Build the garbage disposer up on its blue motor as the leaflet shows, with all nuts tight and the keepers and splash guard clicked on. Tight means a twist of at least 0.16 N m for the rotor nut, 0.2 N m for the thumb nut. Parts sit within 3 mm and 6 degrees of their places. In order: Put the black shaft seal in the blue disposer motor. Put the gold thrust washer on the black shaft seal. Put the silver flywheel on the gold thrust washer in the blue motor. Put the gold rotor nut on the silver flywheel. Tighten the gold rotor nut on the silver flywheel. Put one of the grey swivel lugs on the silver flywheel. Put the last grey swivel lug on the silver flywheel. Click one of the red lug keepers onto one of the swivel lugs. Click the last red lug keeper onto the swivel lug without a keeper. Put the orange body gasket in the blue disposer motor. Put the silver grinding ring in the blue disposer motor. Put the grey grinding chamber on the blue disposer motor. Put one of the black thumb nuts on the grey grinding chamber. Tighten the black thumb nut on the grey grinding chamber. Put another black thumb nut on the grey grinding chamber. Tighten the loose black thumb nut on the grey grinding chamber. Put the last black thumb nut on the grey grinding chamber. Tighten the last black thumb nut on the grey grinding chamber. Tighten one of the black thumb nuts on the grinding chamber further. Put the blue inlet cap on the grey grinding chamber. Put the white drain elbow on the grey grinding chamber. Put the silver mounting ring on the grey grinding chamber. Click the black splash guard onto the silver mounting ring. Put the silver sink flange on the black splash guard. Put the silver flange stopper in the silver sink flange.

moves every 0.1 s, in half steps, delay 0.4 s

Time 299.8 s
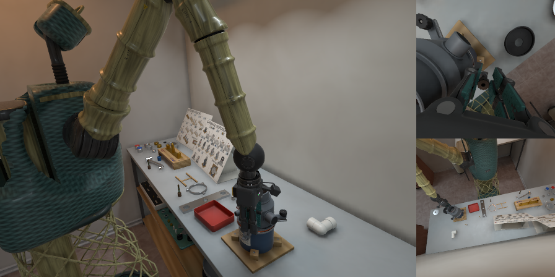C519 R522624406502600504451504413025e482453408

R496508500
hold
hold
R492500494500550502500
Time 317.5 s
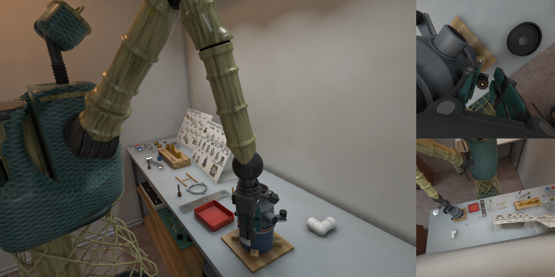C519 R522630406502600504450505413025e486457407

R488500495500582504500
R486500495502600504500
R484500497502604506500
R482498499502604506500
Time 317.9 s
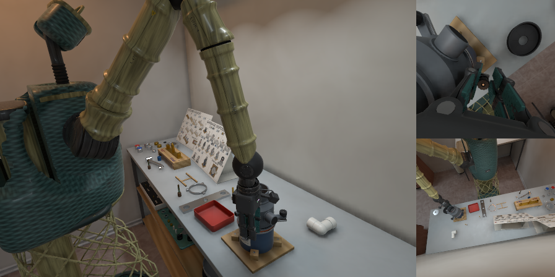C519 R522630406502600504449505414024e486457408

R482498501502606506500
R482498501502604506500e506498536
R482498501502606504500e506500536
R482498505502604506500
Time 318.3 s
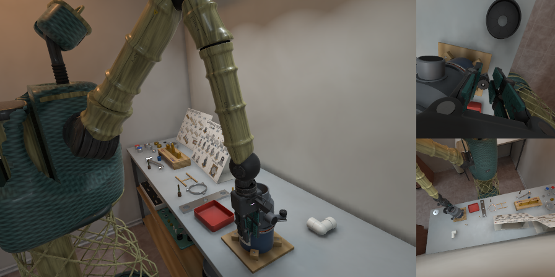C519 R520630405503600504406504465025e487456413

R482498509502604506500
R485498513502604506500
R487498513504598504500
R492498510502562504500
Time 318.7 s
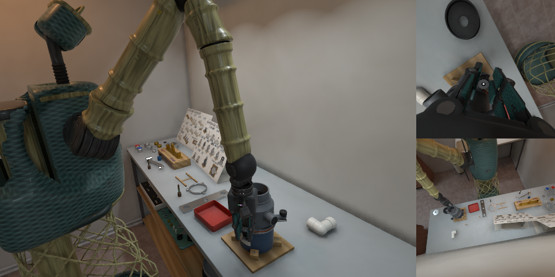C519 R517630405503600504414501550025e488456423

R494498504502522502500
R498498504
hold
hold
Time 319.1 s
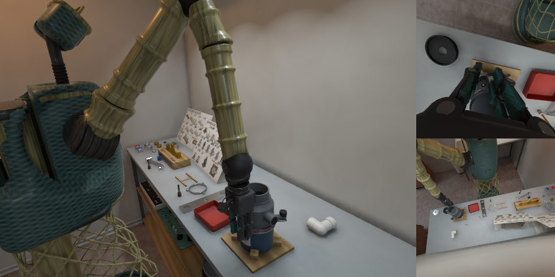C519 R515630407503600503468498595025e490458436

hold
hold
hold
hold
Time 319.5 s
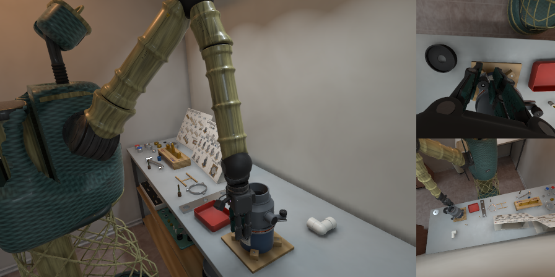C519 R515630407503600503472497596024e490458437

R498498502
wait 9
R496498506502530502500
R496498510502556502500
R496498508500544502500
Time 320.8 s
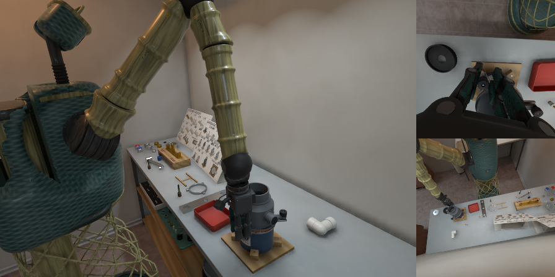C519 R515630407503600503472497596024e490458436

hold
hold
R498500502502502500500
hold
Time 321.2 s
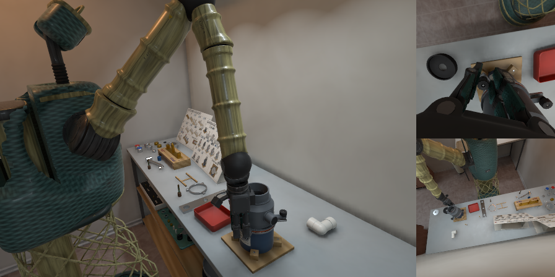C519 R514630408503600503496497600024e491459441

hold
hold
hold
hold
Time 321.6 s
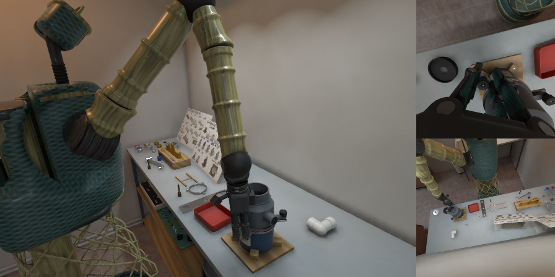C519 R514630408503600503499497600024e491459444

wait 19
R498500502500500500514
R498500502500500500508
hold
R500498500
R502498496500478500500
R502500490500432498500
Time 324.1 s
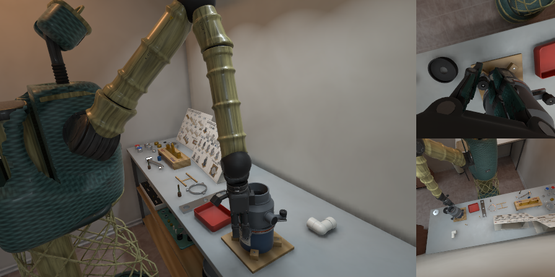C519 R514630409503600503500497600028e491459444

R503500486498398496500
R507500486498388496500
R510500492498386496500
R512500495498386496500
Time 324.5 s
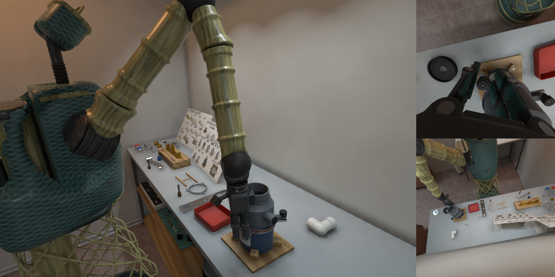C519 R514629408502600503493497600032e491459443

R514500493498386496500
R514498495496386494500
R514498501498388494500
R514498505498386496500
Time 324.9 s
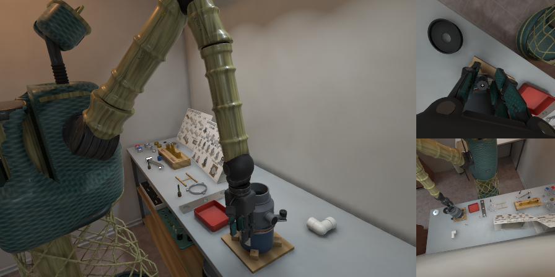C519 R516630406502600504422499563032e489457425

R514498507496386496500
R512498509496388496500
R509498512498410496495
R504498510502454496500
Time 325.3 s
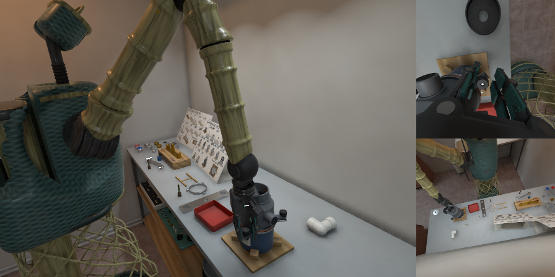C519 R519630405502600504405503470032e487456413

R500500508
R492500508502500500505
R484500511
R481500515
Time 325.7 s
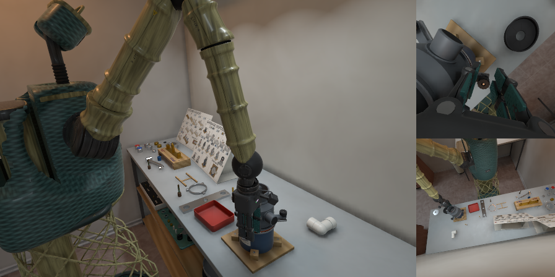C519 R522629407502600504449505414032e485457408

R483498513
R486498501
R494500490
R507498486
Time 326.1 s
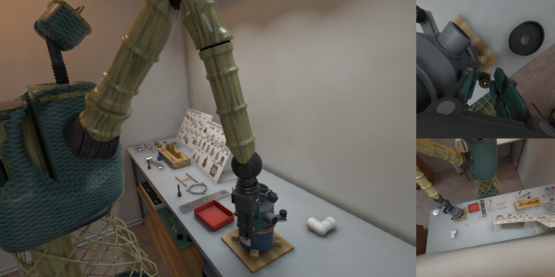C519 R520630408503600505451506413029e485456408

R517498487
R523498483
R519500487
R506500498496502500500
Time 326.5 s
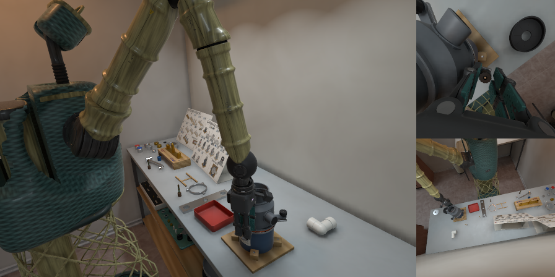C519 R519630408503600505451506413028e485456406

R498500506496502500481
hold
hold
R498500502
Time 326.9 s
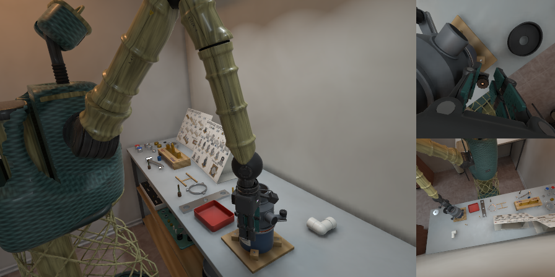C519 R522629406503600506451506413029e485457405

R496498500500518502500
R494498496500560504500
R490498492502592504500
R488498493502602504500e501498520
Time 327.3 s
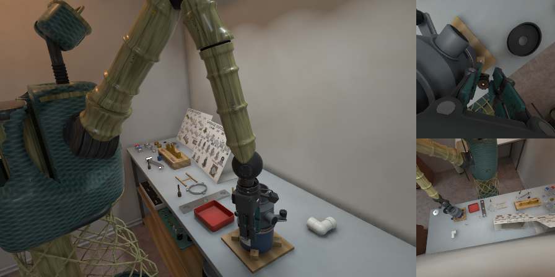C519 R522630406503600504450505413025e486457408

R486498495502604504500
R486498495502602504500
R484498497500602504500
R482498501500604504500
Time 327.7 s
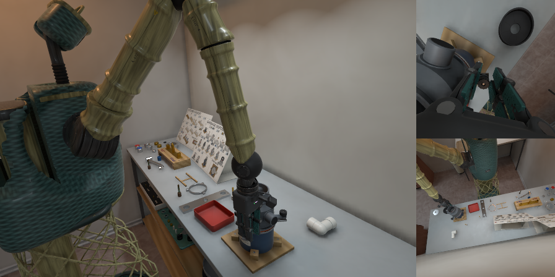C519 R521630406502600504421504439026e486456412

R482500505502604506500
R484500507504602506500
R484500511502602506500
R487500513502604506500
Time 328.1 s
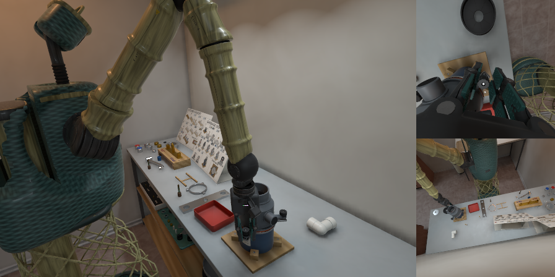C519 R518630405503600503402502522026e487456420

R491500514502584504500
R494500508500540502500
R496500504502510502500
hold
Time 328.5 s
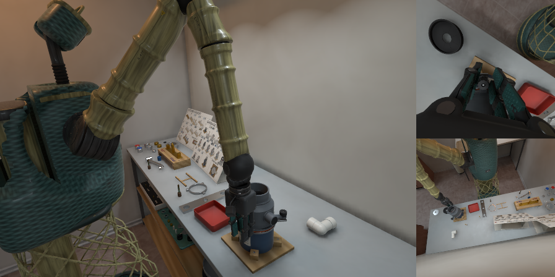C519 R515630406502600504446498584025e490457433

hold
R496500508502530502500
R495500512502556502500
R496500508502542502500
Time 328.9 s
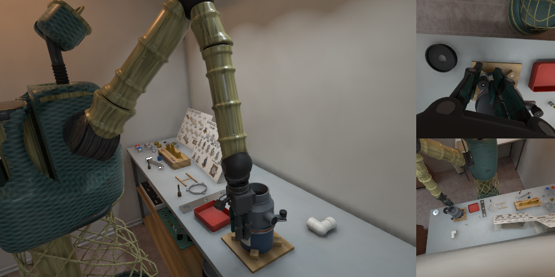C519 R515630407503600503472498596025e490458438

R496500504502516502500
hold
hold
R496500502500498502514
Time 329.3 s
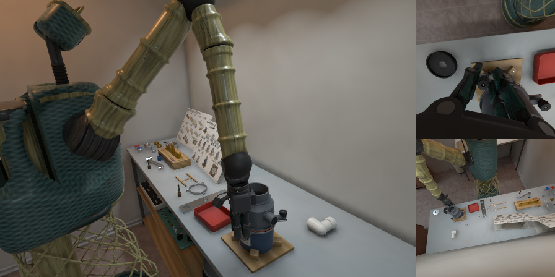C519 R515630408503600503497497600026e491460444

R496500502500498500509
hold
R500498500
hold
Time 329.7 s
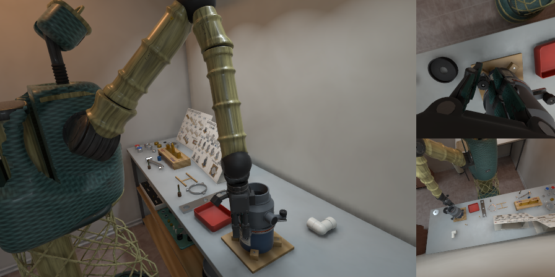C519 R515630408503600503500497600025e492460445

hold
hold
hold
hold
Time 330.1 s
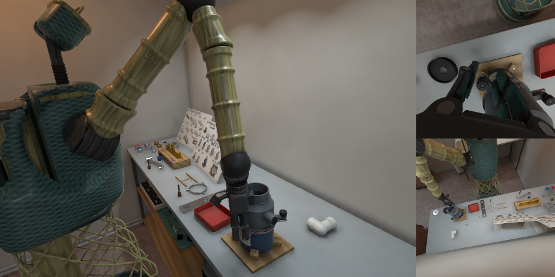C519 R514630409503600503500497600039e491460445

hold
hold
R498482498
R496462494
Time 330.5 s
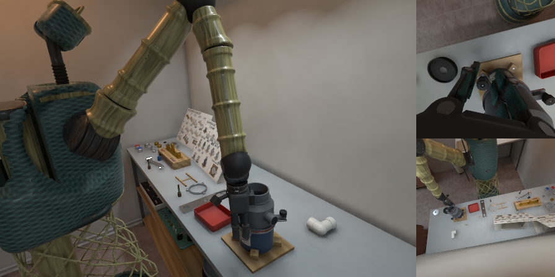C519 R514630409503600503499497600034e491460445

R494434496
R498412498500498502504
R512400507500482502500
R531400517500464502500
R554414532500448502500
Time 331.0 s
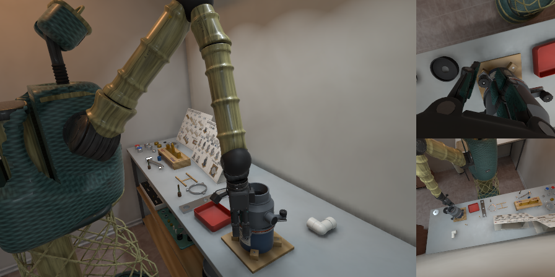C519 R514624408503600503499497600034e486456452

R572432545500436502500
R585448556500430502500
R593458564500428502500
R595474564500428502500
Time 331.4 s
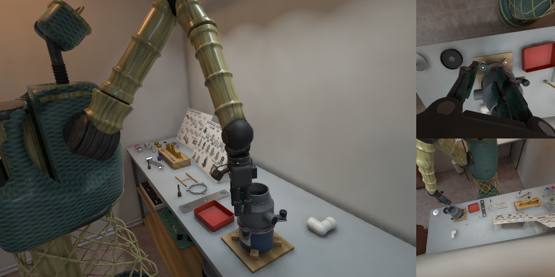C519 R518603410501600504481496598038e472450468

R595492562500430500500
R585526556502432500500
R570558545502430500500
R541588526500430500500
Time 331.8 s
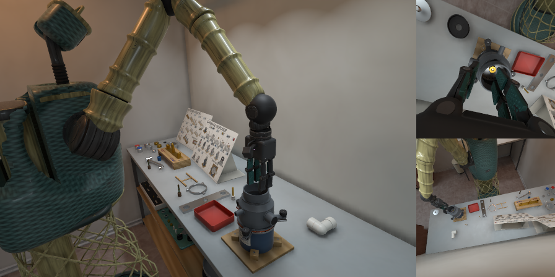C519 R537592423498600503434496575038e470450472

R515604511500434498500
R500594502502452498500
R496574498502474498500
R496552498500488498500
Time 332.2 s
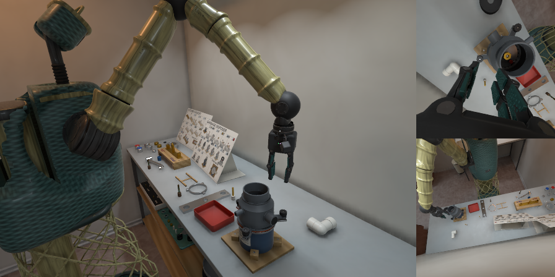C519 R554600434495600501405495530038e482457466

R496534502
R498516500
hold
R498500500
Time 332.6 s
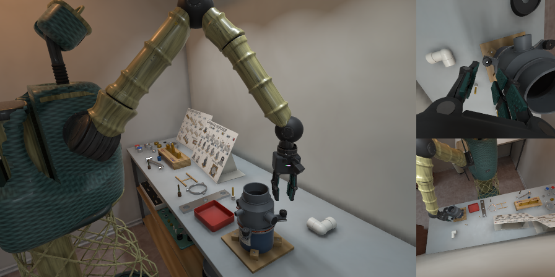C519 R555619434495600500400495500038e493464459

hold
hold
hold
R498516500
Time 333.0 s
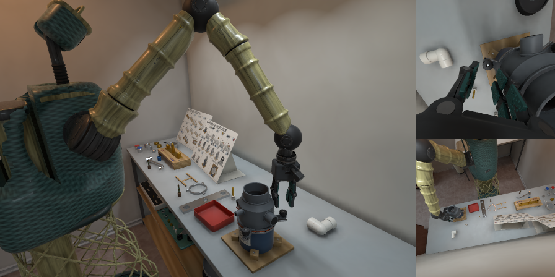C519 R555622434496600500400496499038e494465458

R498532500
R498534500
R498526498
R498514498
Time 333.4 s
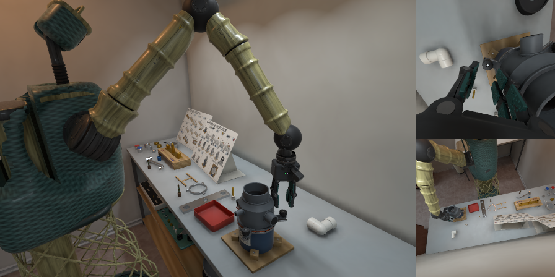C519 R555623434496600500400496499038e495466458

R496506498
hold
R498504498
hold
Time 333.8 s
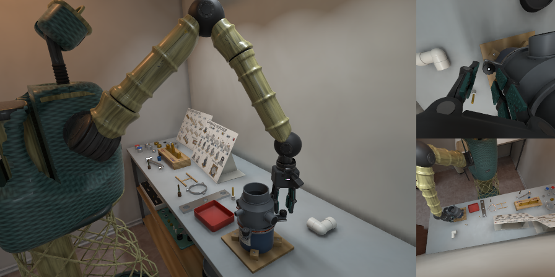C519 R555629434495600500400495499038e498469457

hold
R494498498502500500490
R490498496502500502500
R493498486
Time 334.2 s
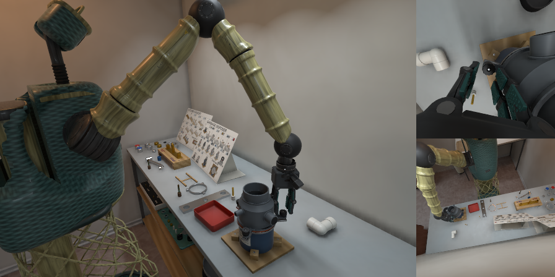C519 R555629434495600499400495500038e498470458

R493498474
R492498468
R492498468
R495498470
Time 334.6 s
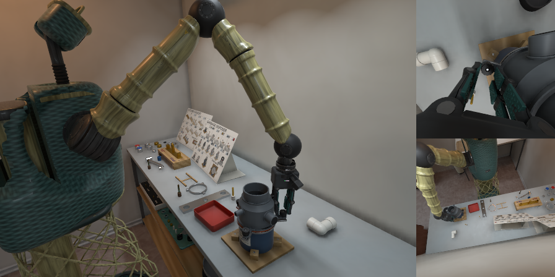C519 R554629434494600500400494499029e498469457

R495498472
R501498482
R510496494
R511496514
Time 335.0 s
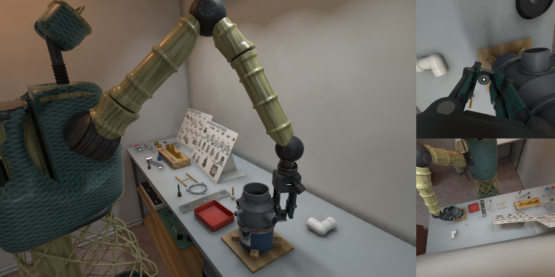C519 R554629427495600501400495499030e499469451

R505498530
R504498538
R504500538
R504500536
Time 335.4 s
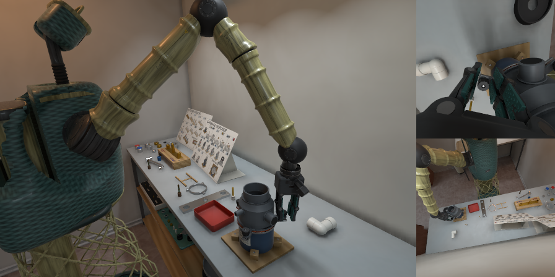C519 R555629425494600500400494499029e500470450

R502500536
R495498528
R491498512
R489498488
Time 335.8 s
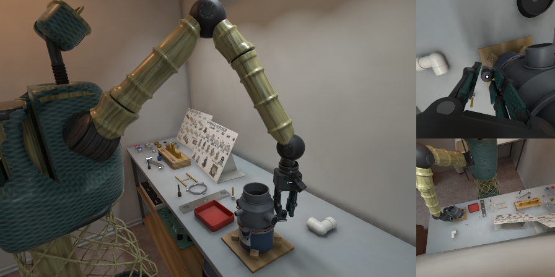C519 R555629432494600500400494499029e499470457

R493500472
R494502462
R494502462
R492500462498502502500
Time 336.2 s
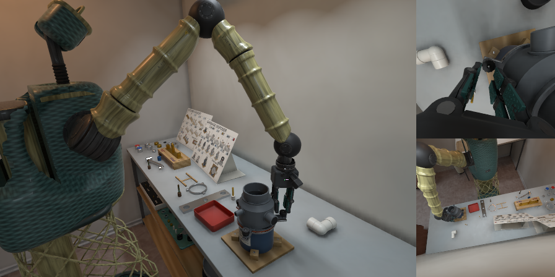C519 R554629435494600500400494499029e498469458

R494500466
R501500476
R508500490
R508500510
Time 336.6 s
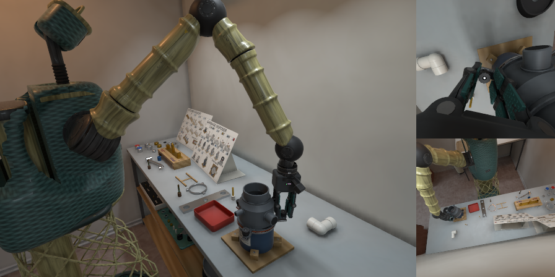C519 R554629428495600500400495499030e499469452

R505500528
R504500538
R504498542
R504498540
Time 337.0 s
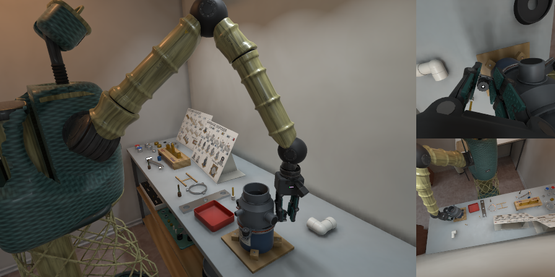C519 R555630425494600500400494500029e500470451

R502498540
R499498524502500496500
R496498504502500494481
R496498496
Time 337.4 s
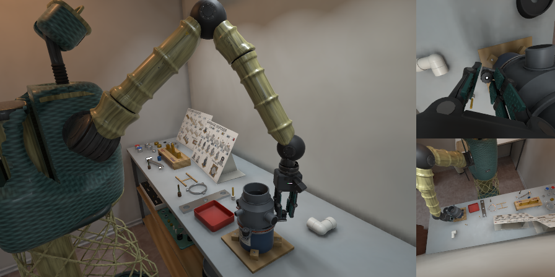C519 R555630432493600499400493500029e499471458

R500498496
R500498496
R500498494500506500500
R506498492498540500500
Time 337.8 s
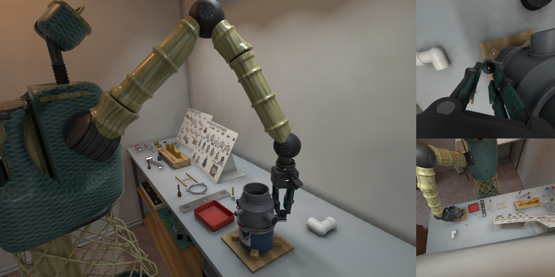C519 R555629435495600500400495500024e498470458

R510500492496576500500e503520554
R512500489492594500500e503530572
R509500488492600500500e502536582
R505498486492600500500
